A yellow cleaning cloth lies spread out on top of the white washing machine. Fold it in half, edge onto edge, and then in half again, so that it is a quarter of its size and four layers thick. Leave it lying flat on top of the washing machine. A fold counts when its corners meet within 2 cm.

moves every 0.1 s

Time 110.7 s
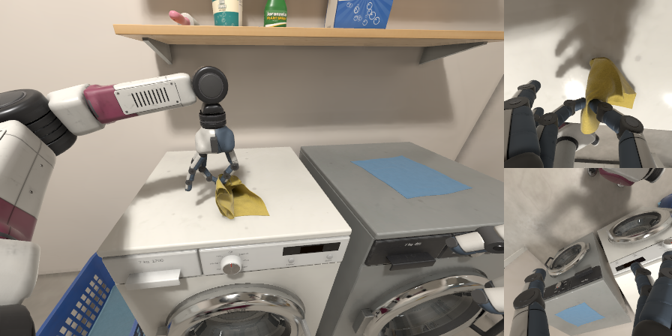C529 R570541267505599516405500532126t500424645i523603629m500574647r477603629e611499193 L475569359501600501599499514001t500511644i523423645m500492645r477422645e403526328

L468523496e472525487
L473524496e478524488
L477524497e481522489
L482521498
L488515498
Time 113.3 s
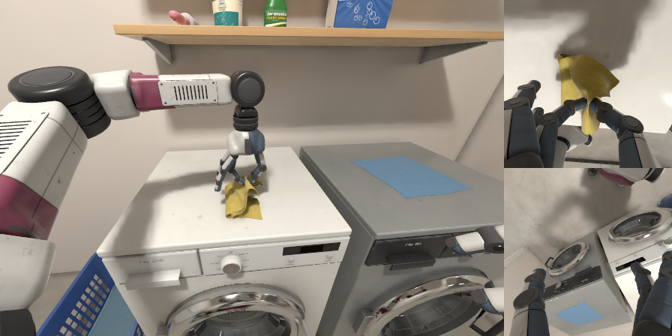C529 R570541267505598516405500532126t500424645i523603629m500574647r477603629e611499193 L495571362500600500599500514001t500511644i523423645m500492645r477422645e421516334

hold
hold
hold
hold
L509510501e507497501
L518520502e517495503
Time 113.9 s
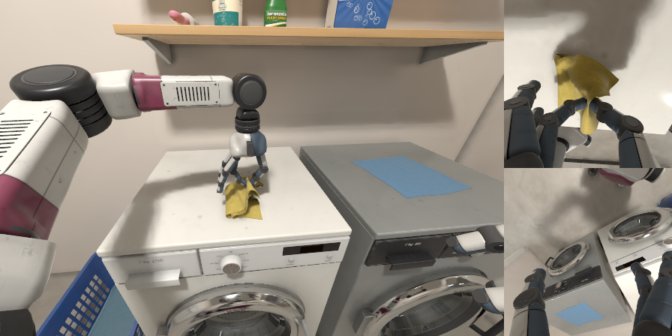C529 R570541267505598517405500532126t500424645i523603629m500574647r477603629e611499193 L498574362500600500599500514001t500511644i523423645m500492645r477422645e422516334

L521524503e520494503
L518523503e519496503
L515520502e517496502
L513516502
L511512501
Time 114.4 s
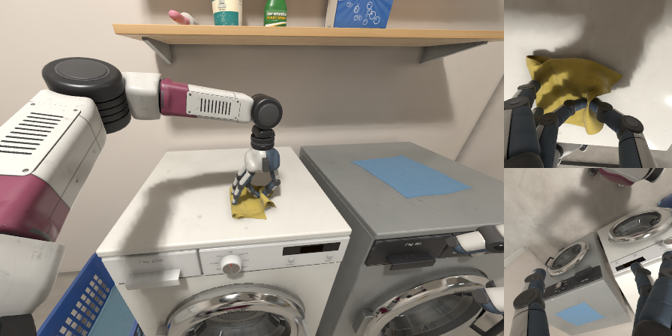C529 R570541267505598517405500532126t500424645i523603629m500574647r477603629e611499193 L506584363500600500599500514001t500511644i523423645m500492645r477422645e432513335

L508509501
L506504501t500496499i500493497m500505498r500494497
L504502501t500501500i500483491m500499500r500484491
L502503500t500504501i500481489m500495502r500483490
L501505500t500506501i500485490m500492502r500487491
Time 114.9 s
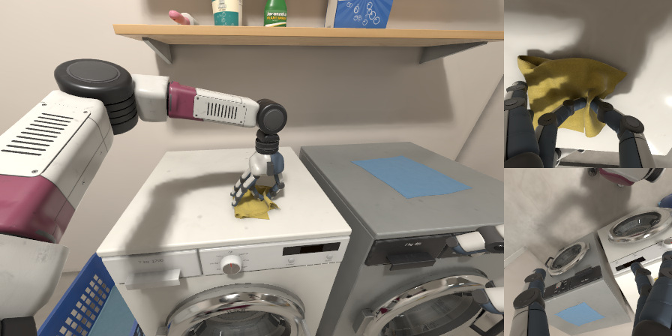C529 R570541267505598517405500532126t500424645i523603629m500574647r477603629e611499193 L509586363500600500599500514004t500513644i523406636m500491645r477408637e435514336

L501504500t500508501i500490492m500490502r500489491
L502504501i500493494m500490502r500492494
L503504501t500509500m500486502r500495497
L503504501t500508500m500487502r500497498
L503504501t500512500m500483502r500499499
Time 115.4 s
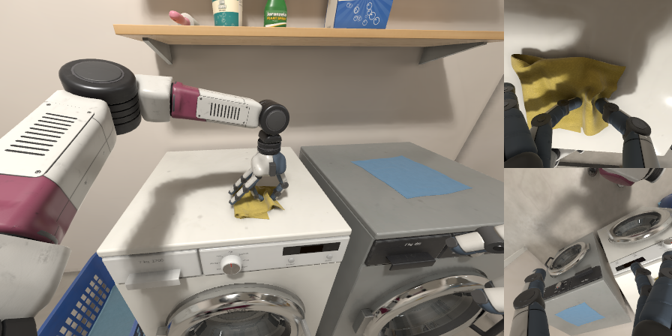C529 R570541267505598516405500532126t500424645i523603629m500574647r477603629e611499193 L510587364500600500599500514021t500521644i523398629m500483645r477398630e437514336

L503503501t500511500m500483502
L503503501t500512500m500481502r500498498
L503504501t500512500m500481502
L502504500t500510500m500483501
L502503500t500505500m500492501r500498498
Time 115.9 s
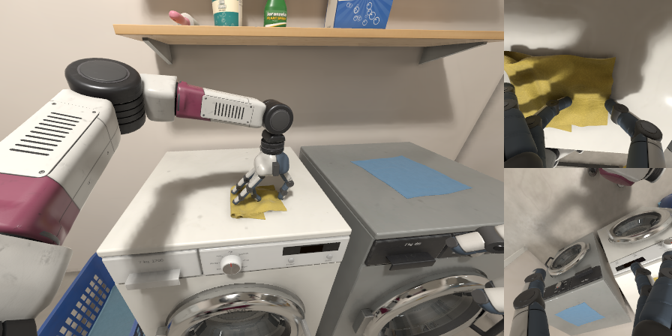C529 R570541267505598517405500532126t500424645i523603629m500574647r477603629e611499193 L512586364500600500599500514052t500536644i523398629m500466645r477399631e439514336

L501499501t500494500i500502501m500506501r500499499
L500494501t500488499i500506505m500515499r500502502
L503489501t500487499i500506505m500517498r500505504
L505485500i500506505r500507506
L504490500t500492499i500506505m500509498r500507505
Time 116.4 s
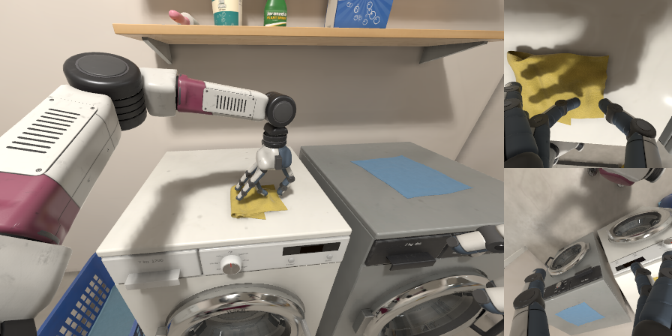C529 R570541267505598517405500532126t500424645i523603629m500574647r477603629e611499193 L514582364500600500599500514025t500525644i523404635m500482644r477405636e440512336

Lt500502501i500494495m500494502r500494495
Lm500492503r500494495
L500500500r500492493
Lt500502501r500495496
Lr500496496
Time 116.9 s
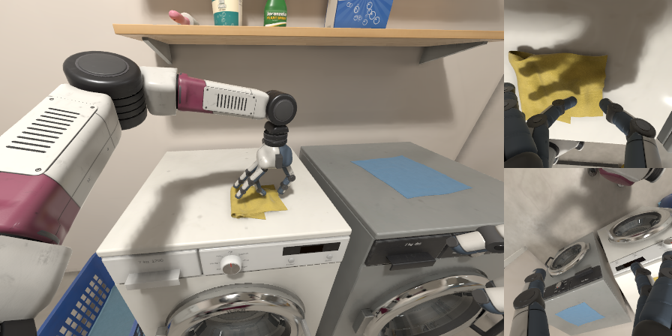C529 R570541267505598517405500532126t500424645i523603629m500574647r477603629e611499193 L514581364500600500599500514034t500527645i523398630m500475647r477400631e440511335

hold
R500500500 L500501501m500501500
L500506504t500496499i500501501m500506499r500500501
L500512507t500498500i500499500m500502500r500499499
L500514506t500496499i500501501m500504499r500501501
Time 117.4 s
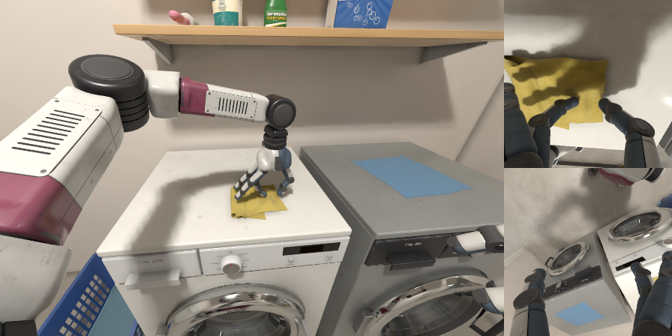C529 R570541267505598517405500532126t500424645i523603629m500574647r477603629e611499193 L514585366500600500599500514029t500525645i523397629m500478646r477398630e441513336

L500511503t500499500i500500499m500499500r500499499
L500507500
Lt500498501m500500501
L499503500t500498500i500498498m500504500r500501501
L498503500t500495499i500501500m500507499r500505504
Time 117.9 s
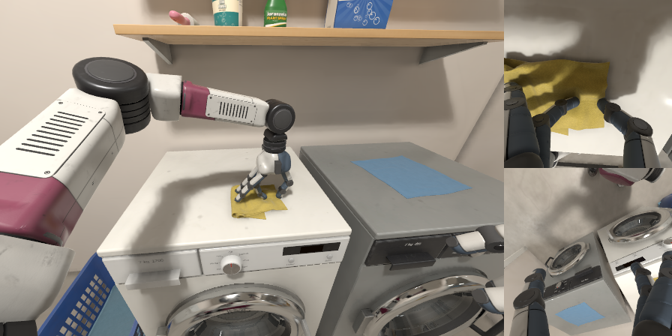C529 R570541267505598517405500532126t500424645i523603629m500574647r477603629e611499193 L514587366500600500599500514025t500523645i523402633m500480646r477398629e442514336

L497503500t500495498i500503502m500508498r500506505
L497503500t500495499i500504503r500506505
L497503500i500502502m500504499r500506505
L497502500t500497500r500507505
L497502500i500499499m500502500r500507505
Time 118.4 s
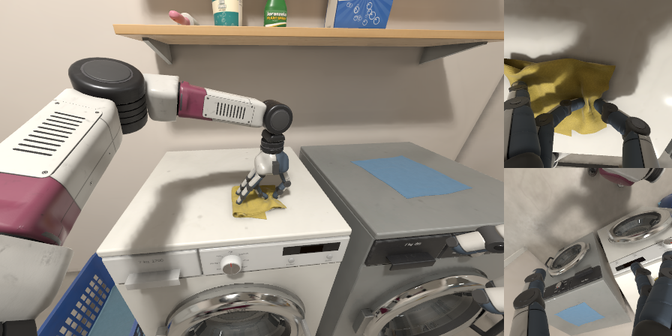C529 R570541267505598517405500532126t500424645i523603629m500574647r477603629e611499193 L512587366500600500599500514012t500518643i523408638m500488644r477407637e440514336

L497502500t500498500m500502500r500507504
L497502500t500498500i500501501m500502500r500507504
L497502500t500498500i500503502m500502500r500507504
L497502499t500498500r500506503
L497502499t500498500i500501501m500502500
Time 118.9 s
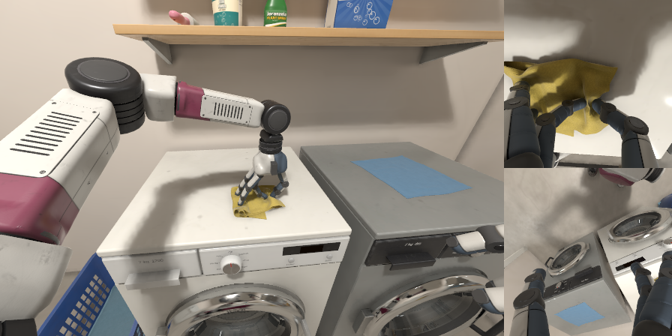C529 R570541267505598517405500532126t500424645i523603629m500574647r477603629e611499193 L511587366500600500599500514007t500515643i523411640m500491644r477416642e439514336

Li500501501r500503502
hold
L499502500t500498500i500499499m500501500
hold
Lm500501500
Lt500496500m500505499r500502501
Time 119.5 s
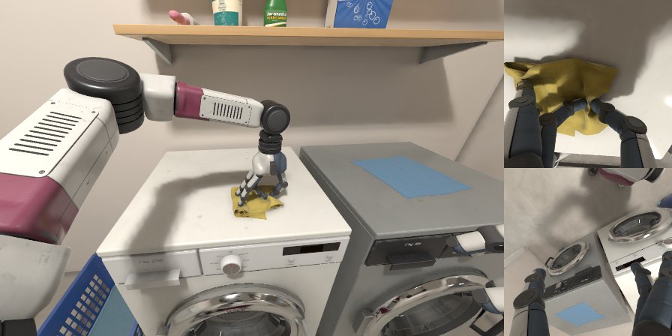C529 R570541267505598517405500532126t500424645i523603629m500574647r477603629e611499193 L511587366500600500599500514002t500513643i523413641m500493644r477417643e439514336

L499501500t500496499i500498498m500506498r500503501
L499500500t500496499m500506498r500504502
Lt500495499i500498498m500506498r500504502
L500500500
L500499500
Lm500507497r500503501
Lt500495498m500508497
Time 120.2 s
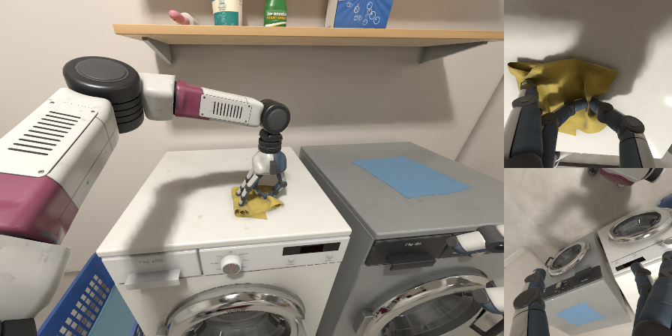C529 R570541267505598517405500532126t500424645i523603629m500574647r477603629e611499193 L511587366500600500599500514000t500511643i523416643m500493644r477421645e439513336

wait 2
L500496501
L499491500
L497485499
L494482499e491498498
L491478499e489496497
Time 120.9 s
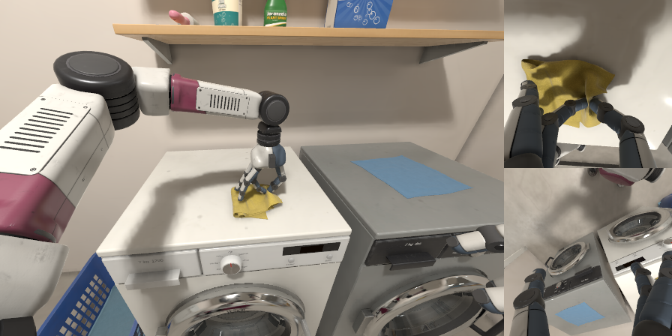C529 R570541267505598517405500532126t500424645i523603629m500574647r477603629e611499193 L509581366500600500599500514000t500511643i523416643m500493644r477422645e436512335

L487476499e487494496
L482474498
L479476497
L486485498
hold
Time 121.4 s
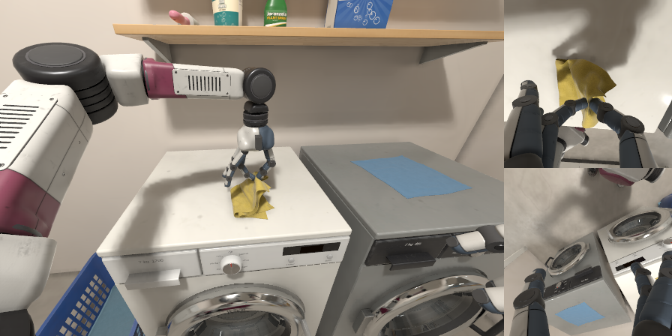C529 R570541267505598517405500532126t500424645i523603629m500574647r477603629e611499193 L501569365501600501599499514000t500511643i523416643m500493644r477422645e428509332

hold
hold
hold
hold
hold
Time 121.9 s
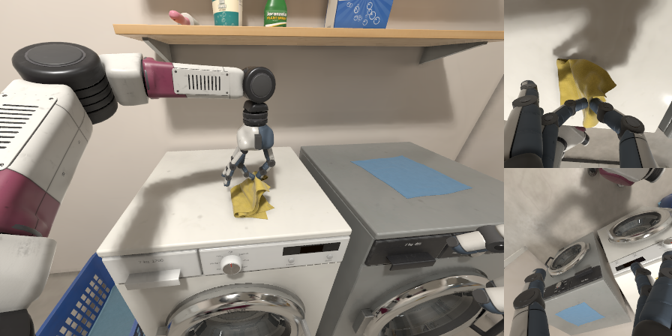C529 R570541267505598517405500532126t500424645i523603629m500574647r477603629e611499193 L501569365500600500599500514000t500511643i523416643m500493644r477422645e428508332

L485493498e483505498
L469485495e469512497
L459485494i500495497e460522497
L457493494499501500500e459528496
L456502495e460527493
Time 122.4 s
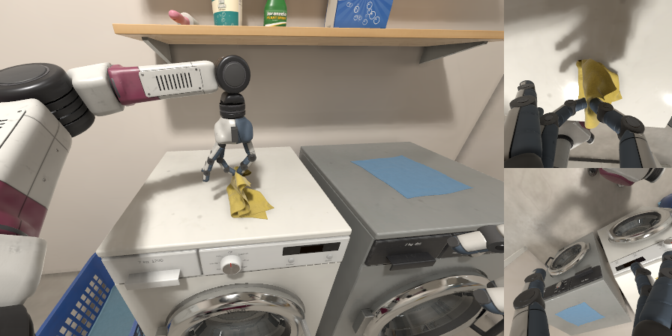C529 R570541267505598517405500532126t500424645i523603629m500574647r477603629e611499193 L486564362501600500599499514000t500511643i523414642m500493644r477422645e413516331

L455510494e462530492
L458518494e464532490
L462525495e468532488
L467528496e473531487
L471528496
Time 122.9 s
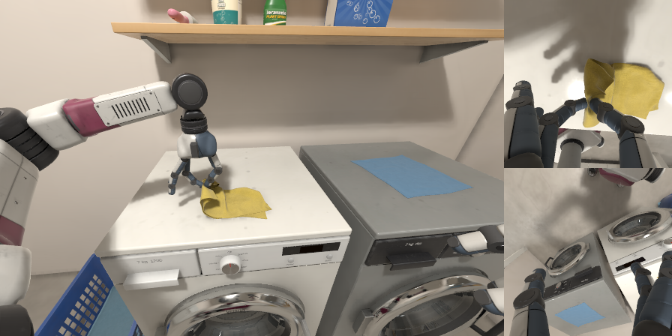C529 R569540266505599516405500532126t500424645i523603629m500574647r477603629e610499192 L464573359501600500599499513000t500511643i523411640m500493644r477422645e394532324

L476526496
L480522497
L483517498
L486512498
L492506499
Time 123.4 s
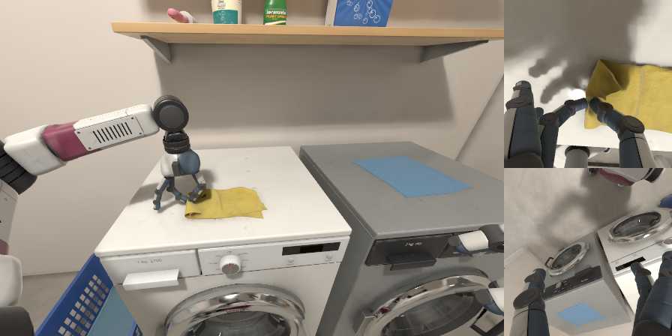C529 R569540266505598516405500532126t500424645i523603629m500574647r477603629e611498192 L454584357501600500599499513000t500511643i523411640m500493644r477422645e386541318

hold
hold
L501492500
L502483500
L506474501501499499500t500494498
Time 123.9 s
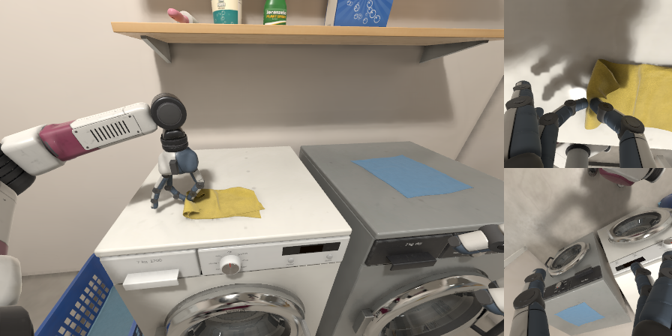C529 R569540266505598516405500532126t500424645i523603629m500574647r477603629e611498192 L453581357500600500599500513000t500511643i523411640m500493644r477422645e386540319

L509468501501499498500
L512463502500500497500
L514460503500501496500
Re501500500 L516459504500500496500e516484510
L518459504501500497500
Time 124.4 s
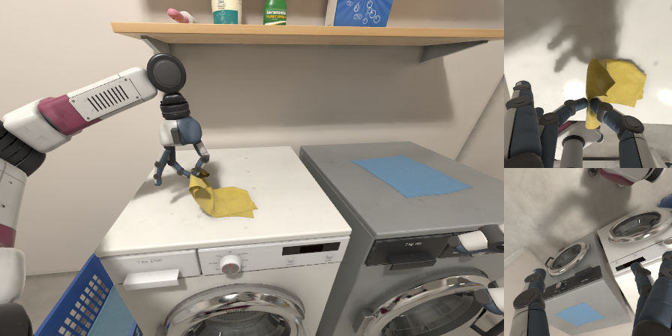C529 R570540267505598517405500532126t500424645i523603629m500574647r477603629e611499193 L460561359506600501599494514000t500511644i523411640m500493644r477422645e392533323

L519461504500500497500
L520460505501500497500
L520461505500500497500
L518463504501500497500
L515466504501500497500
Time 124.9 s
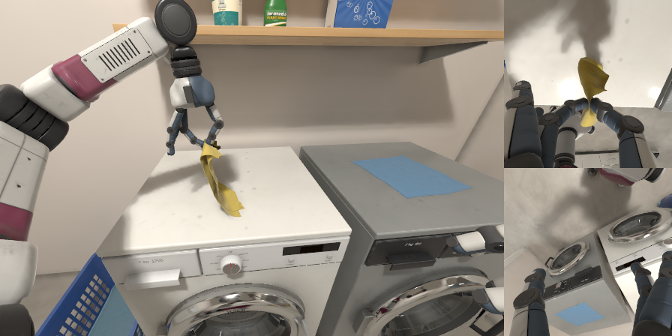C529 R570541267505598516405500532126t500424645i523603629m500574647r477603629e611499193 L471541362511599501598488514000t500511644i523411640m500493644r477422645e403522328

L513470503
L510475503500500499500
L507480502
L504486501e509494502
L502491501
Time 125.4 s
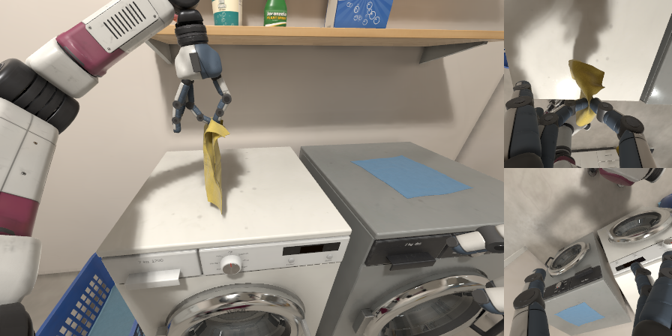C529 R570541267505598516405500532126t500424645i523603629m500574647r477603629e611499193 L476528363513599502598487514000t500511644i523411640m500493644r477422645e410515329

hold
L500499500
hold
hold
hold
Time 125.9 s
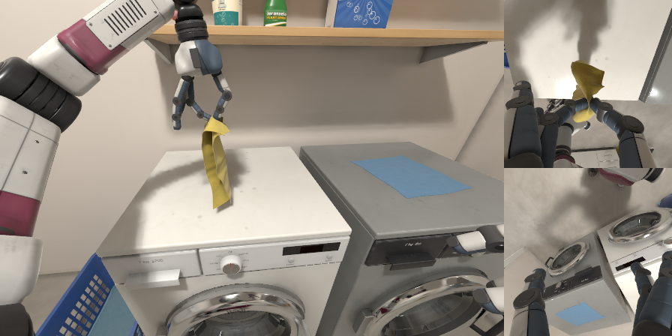C529 R570541267505598517405500532126t500424645i523603629m500574647r477603629e611499193 L476527363513599502598487514000t500511644i523411640m500493644r477422645e411514329

hold
hold
hold
hold
hold
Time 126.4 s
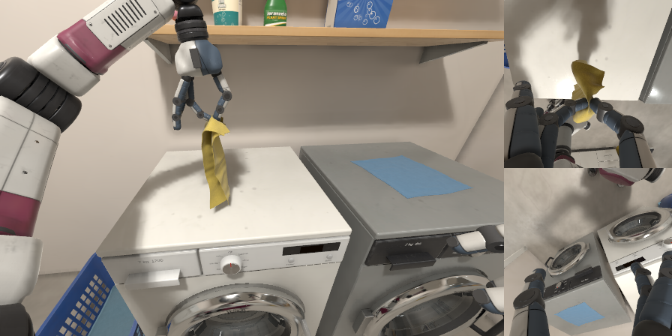C529 R570541267505598516405500532126t500424645i523603629m500574647r477603629e611499193 L476527363513599502598487514000t500511644i523411640m500493644r477422645e411514329

hold
hold
hold
hold
hold
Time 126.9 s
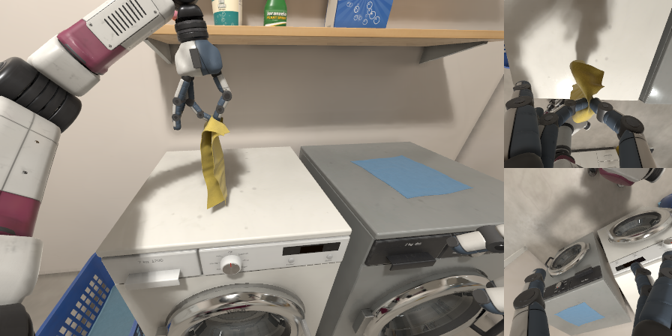C529 R570541267505598516405500532126t500424645i523603629m500574647r477603629e611499193 L476527363513599502598487514000t500511644i523411640m500493644r477422645e411514329

hold
hold
hold
hold
hold
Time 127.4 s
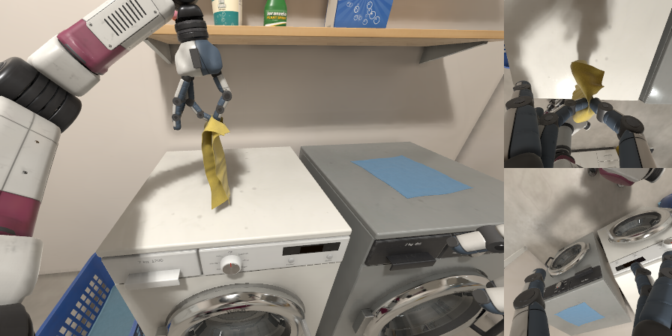C529 R570541267505598516405500532126t500424645i523603629m500574647r477603629e611499193 L476527363513599502598487514000t500511644i523411640m500493644r477422645e411514329

hold
hold
hold
hold
hold
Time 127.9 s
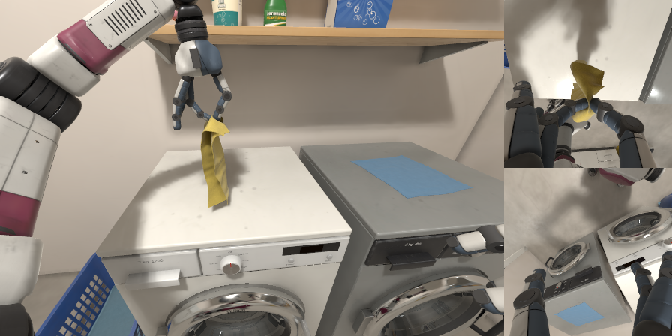C529 R570541267505598516405500532126t500424645i523603629m500574647r477603629e611499193 L476527363513599502598487514000t500511644i523411640m500493644r477422645e411514329

hold
hold
hold
hold
hold
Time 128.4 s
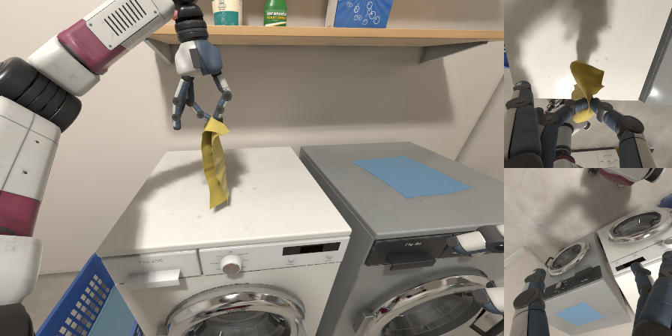C529 R570541267505598516405500532126t500424645i523603629m500574647r477603629e611499193 L476527363513599502598487514000t500511644i523411640m500493644r477422645e411514329

hold
hold
hold
hold
hold
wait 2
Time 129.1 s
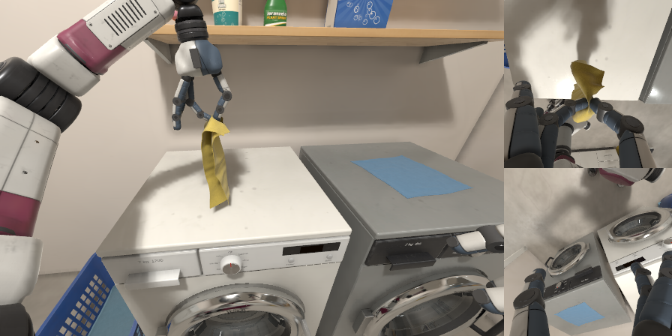C529 R570541267505598516405500532126t500424645i523603629m500574647r477603629e611499193 L476527363513599502598487514000t500511644i523411640m500493644r477422645e411514329

L494499500500500498500
L488498500501500495500
L480497500501500493500
L475498500501500492500
L473499500501500491500
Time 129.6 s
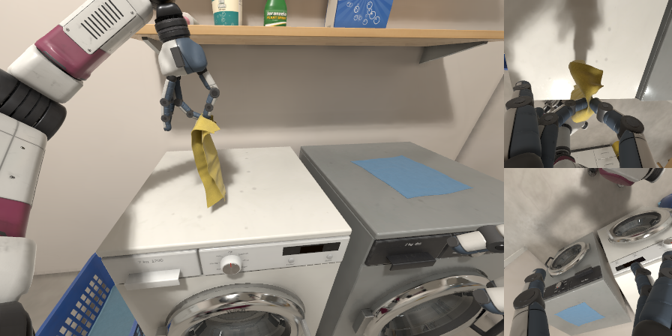C529 R570541267505598517405500532126t500424645i523603629m500574647r477603629e611499193 L468527363522597503596477513000t500511644i523411640m500493644r477422645e403519326

L474500500501500491500
L478500500501500493500
L483501499501500495500
L489502499500500497500
L495502500
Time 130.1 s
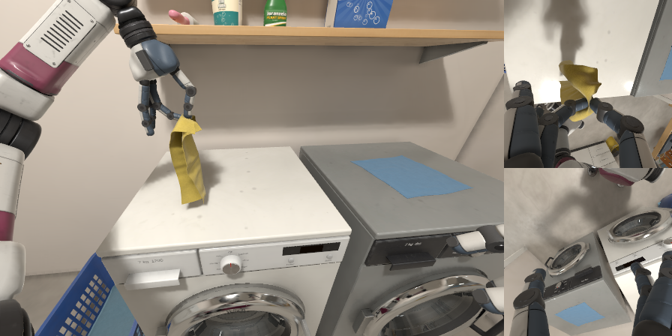C529 R570541267505598516405500532126t500424645i523603629m500574647r477603629e611499193 L458527363534594505593466513000t500511644i523411640m500493644r477422645e394526322

L501503500500500501500
L506504501500500503500
L512505502499500504500e509497506
L517506502499500504500e513494508
L523506503499500505500e517493510
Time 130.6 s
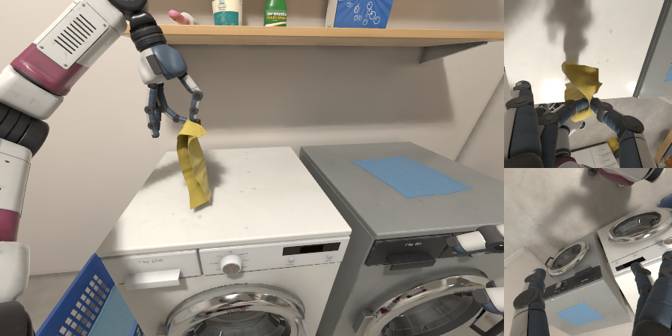C529 R570541267505598516405500532126t500424645i523603629m500574647r477603629e611499193 L462529363529595504595470513000t500511644i523411640m500493644r477422645e397525324

L526505503500500506500e520489510
L529505504500500507500
L529506504499500507500
L528507504499500507500m500509497
L526507504499500507500
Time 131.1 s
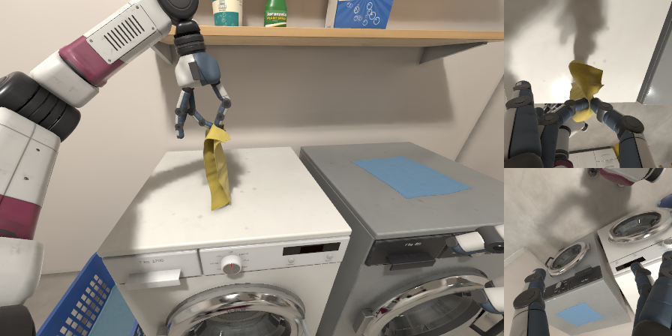C529 R570541267505599516405500532126t500424645i523603629m500574647r477603629e611499193 L477533366517599502598483514000t500511644i523411640m500493645r477422645e409518330

L522506503499500506500
L517505502500500504500m500509496
L509503501500500502500t500493497
hold
L500500500
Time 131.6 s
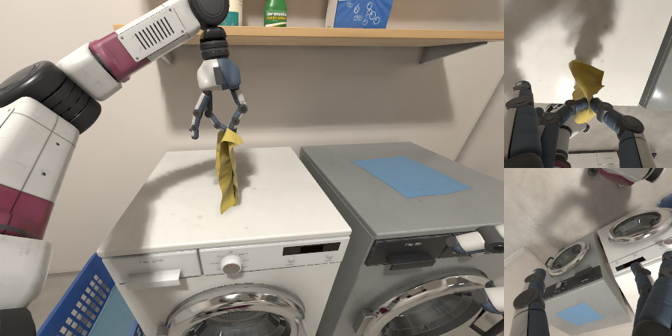C529 R570541267505598516405500532126t500424645i523603629m500574647r477603629e611499193 L484535367510599501599490514000t500511644i523411640m500494645r477422645e417515332

hold
hold
hold
hold
L500500500
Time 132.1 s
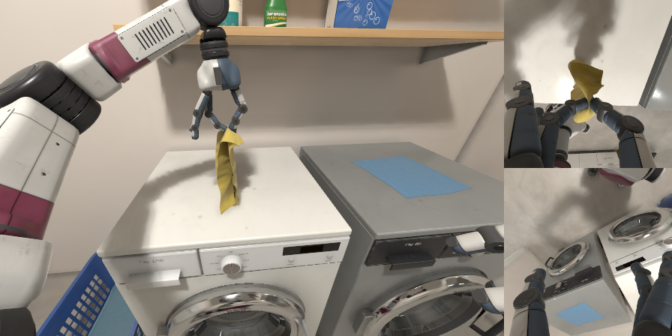C529 R570541267505598516405500532126t500424645i523603629m500574647r477603629e611499193 L484535367510599501599490514000t500511644i523411640m500494645r477422645e417515332

hold
hold
hold
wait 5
L501500500
L510502501500500502500
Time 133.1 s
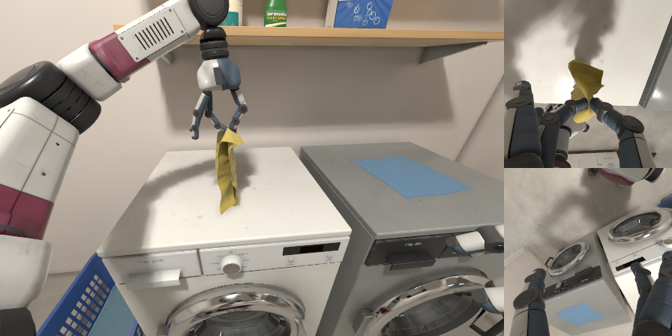C529 R570541267505598516405500532126t500424645i523603629m500574647r477603629e611499193 L484535367510599501598489514000t500511644i523411640m500494645r477422645e417515332

L520505503500500504500
L529510504500500505500
L533513505499500505500
L535518505499500504500
L535522504500500504500
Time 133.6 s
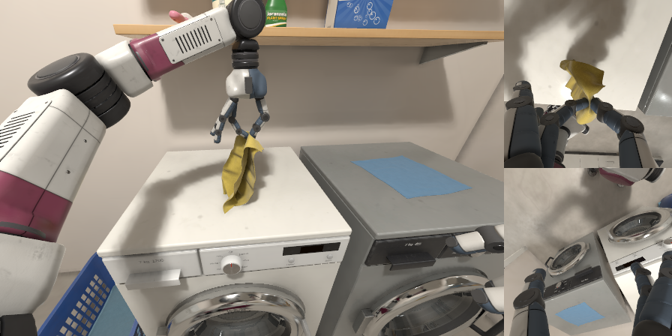C529 R570541267505598517405500532126t500424645i523603629m500574647r477603629e611499193 L499541369502600500599498514000t500511644i523411640m500494645r477422645e432512335

L533526504500500504500
L530527504500500504500
L526527504500500504500e526501501
L521525503500500503500e521497499
L516519502500500502500e517498499
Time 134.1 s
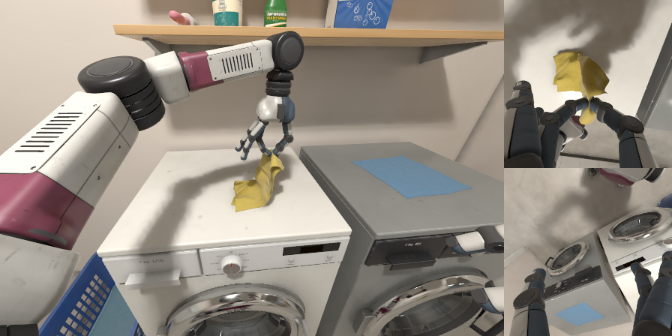C529 R570541267505598517405500532126t500424645i523603629m500574647r477603629e611499193 L513555371494600499599506514000t500511644i523411640m500494645r477422645e447512336

L511515501
L505508501
L501503500500500500500
hold
hold
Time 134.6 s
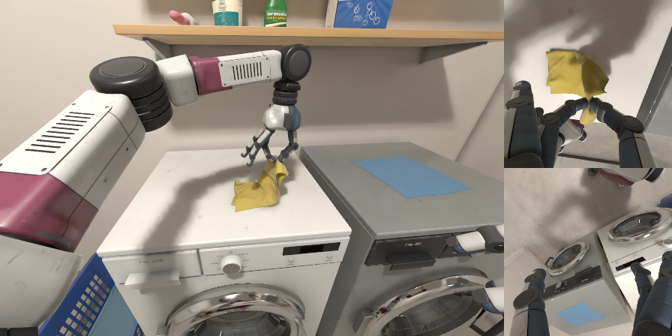C529 R570541267505598516405500532126t500424645i523603629m500574647r477603629e611499193 L516559371493600499599507514000t500511644i523411640m500494645r477422645e450513336

hold
hold
hold
hold
hold
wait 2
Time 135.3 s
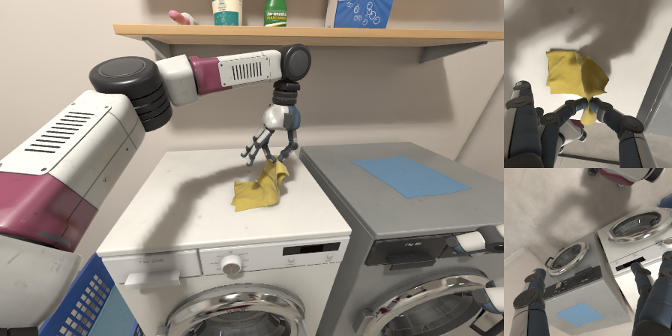C529 R570541267505598516405500532126t500424645i523603629m500574647r477603629e611499193 L516559371493600499599507514000t500511644i523411640m500494645r477422645e450513336

L506505501
L512510502
L519517502500500501500
L523521503500500502500
L525525503
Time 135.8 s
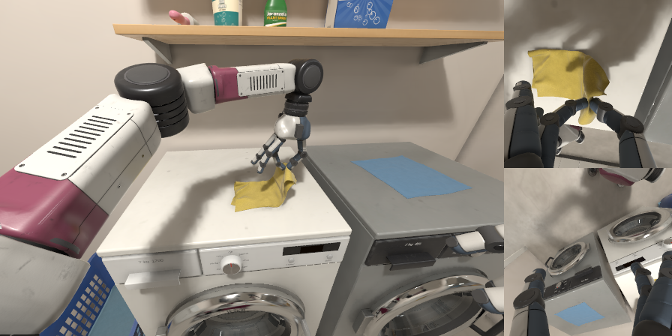C529 R570541267505598516405500532126t500424645i523603629m500574647r477603629e611499193 L525566372491600498599509514000t500511644i523411640m500494645r477422645e458515336

L525527503
L523527503
L521526503e522516500
L518523503501500499500e517516500
L515520502501500498500
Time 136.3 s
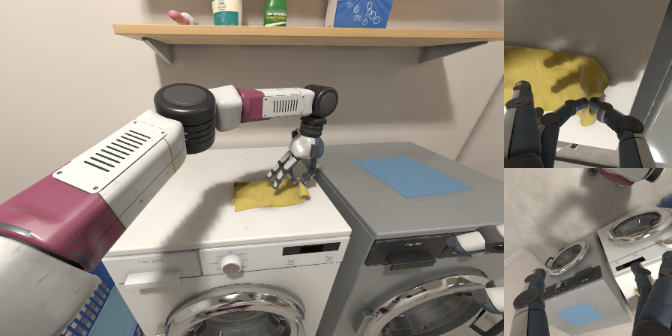C529 R570541267505598516405500532126t500424645i523603629m500574647r477603629e611499193 L536580374492600499599508514000t500511644i523411640m500494645r477422645e470523336

L511514501501500497500
L506510501500500497500
L503506501
hold
hold
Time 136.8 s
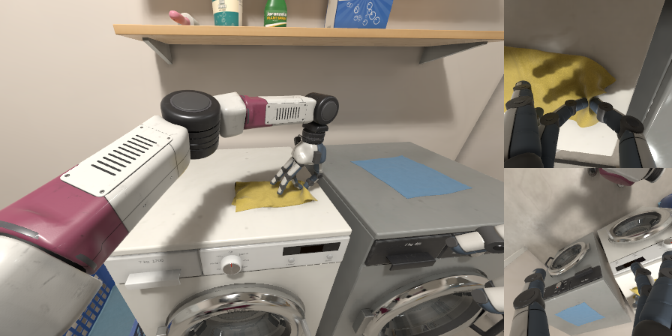C529 R570541267505598516405500532126t500424645i523603629m500574647r477603629e611499193 L539584374495600499599505514000t500511644i523411640m500494645r477422645e472525336

L500499500
hold
Lt500496499i500496497m500505498r500494497
Lt500502500i500492494m500497500r500483491
Lt500506501m500491502r500480488
Lt500506501i500487489m500490502r500484490
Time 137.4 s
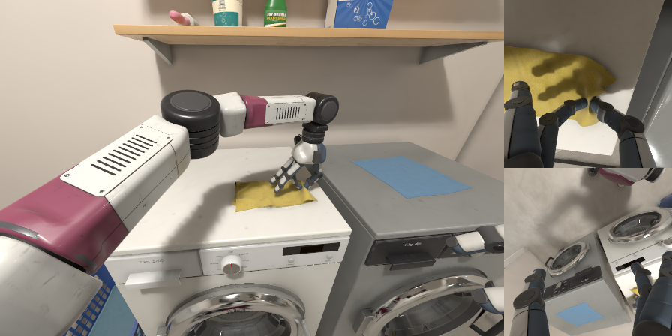C529 R570541267505598516405500532126t500424645i523603629m500574647r477603629e611499193 L539584374495600499599505514004t500513644i523408638m500491645r477408638e472525336

Lt500505501r500490492
Lm500497500r500494495
Li500493494m500499500
Lt500504500i500496496m500497500r500498498
L503500500t500509500i500496496m500491500
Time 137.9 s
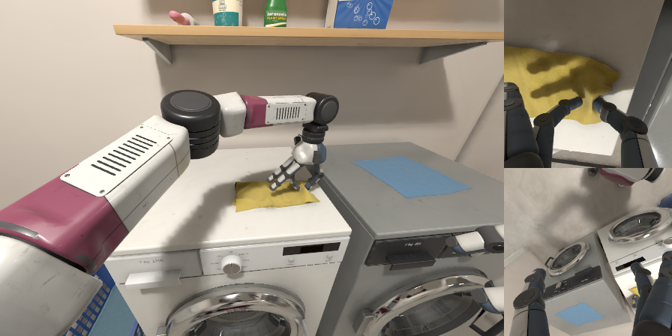C529 R570541267505598516405500532126t500424645i523603629m500574647r477603629e611499193 L539584374495600499599505514016t500518645i523399631m500484647r477398630e472525336

L506499501t500504500i500498498m500496500
L505493501501500499500t500509500i500499499m500491500
L501486500501500498500t500507500
L496480499501500497500
L494479499500500496500
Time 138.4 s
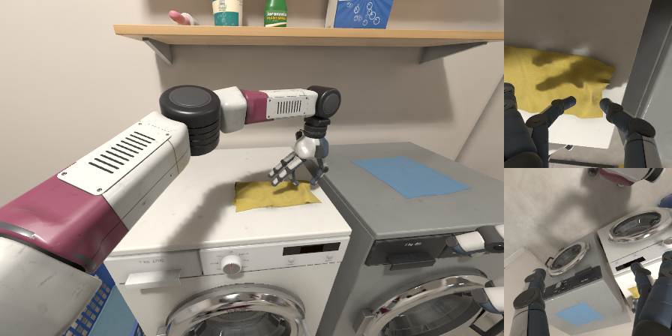C529 R570541267505598517405500532126t500424645i523603629m500574647r477603629e611499193 L540579374497600500599503514037t500528645i523398629m500473647r477398629e472523335

L495486500500500497500
L498495500
hold
hold
L491497498
